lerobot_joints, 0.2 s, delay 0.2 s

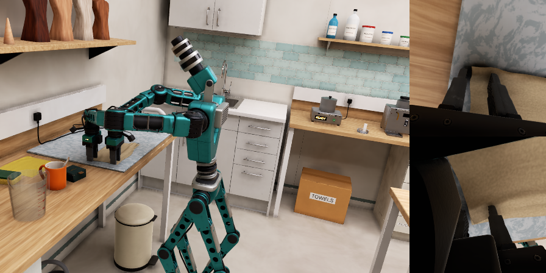R joints 98 -20 -113 59 110 -75 70, 427 148 17, 0 -6 -100, 6 -100 6, 34. L joints 93 31 -104 78 97 -76 -131, 537 167 17, 1 -4 -100, 7 -100 4, 34. Torso joints 198. Camera -297 1575 677, 20 -93 -30, -97 -24 10
{"right_j1.pos": 98.3, "right_j2.pos": -19.6, "right_j3.pos": -113.2, "right_j4.pos": 58.8, "right_j5.pos": 109.8, "right_j6.pos": -75.4, "right_j7.pos": 70.2, "right_grip.pos": 36, "left_j1.pos": 93.1, "left_j2.pos": 31.4, "left_j3.pos": -104.4, "left_j4.pos": 77.7, "left_j5.pos": 97.0, "left_j6.pos": -76.1, "left_j7.pos": -131.2, "left_grip.pos": 36, "t1.pos": 198.3}

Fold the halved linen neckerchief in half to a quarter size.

{"right_j1.pos": 97.6, "right_j2.pos": -19.4, "right_j3.pos": -113.6, "right_j4.pos": 58.7, "right_j5.pos": 109.5, "right_j6.pos": -75.5, "right_j7.pos": 69.8, "right_grip.pos": 22, "left_j1.pos": 92.1, "left_j2.pos": 31.2, "left_j3.pos": -103.9, "left_j4.pos": 76.9, "left_j5.pos": 97.2, "left_j6.pos": -75.3, "left_j7.pos": -131.7, "left_grip.pos": 22, "t1.pos": 198.0}
